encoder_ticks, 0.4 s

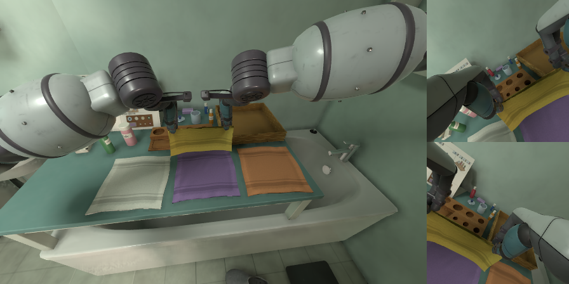R joints -32 136 65 124 58 -69 89, 707 -102 202, 10 -1 -100, 100 -1 10, 0, tips 22 46 154, 29 64 155, 7 61 154. L joints 105 44 -64 124 46 -95 68, 705 93 202, 10 0 -100, -100 1 -10, 0, tips 21 -46 153, 28 -65 155, 6 -64 154. Torso joints 369. Base. Head -6 41. Camera 240 -8 526, 75 -7 -66, -10 -100 0
1686,3591,2787,3459,2707,1265,3061,0,22,46,154,29,64,155,7,61,154,3238,2544,1316,3461,2568,973,2825,0,21,-46,153,28,-65,155,6,-64,154,369,0,0,2048,1983,2519

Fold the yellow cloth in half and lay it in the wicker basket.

1694,3491,2767,3423,2705,1334,2941,0,26,81,138,28,38,143,7,52,148,3269,2419,1279,3378,2522,946,2853,0,26,-79,138,29,-44,144,7,-54,149,369,0,0,2048,1983,2519
